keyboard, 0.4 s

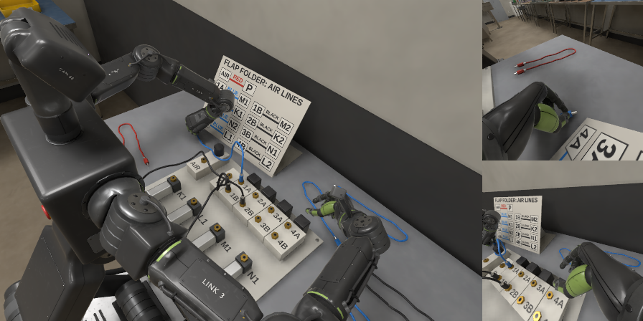R 234 668 497, -55 73 40, 59 0 81, 14, tips 15 27 124, 15 67 125, 6 44 74, -10 40 66, -22 39 60. L -146 814 981, -12 90 42, 92 -7 39, 0, tips 16 -41 122, 17 -53 123, 7 -43 66, -10 -41 59, -21 -40 53. Base. Camera 826, 4 71 70, 100 -6 0

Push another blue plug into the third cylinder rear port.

L> a1 f1 z17 thumb -1 11 2 index -2 -8 1 middle 0 -1 5 ring 0 0 3 little 0 0 2
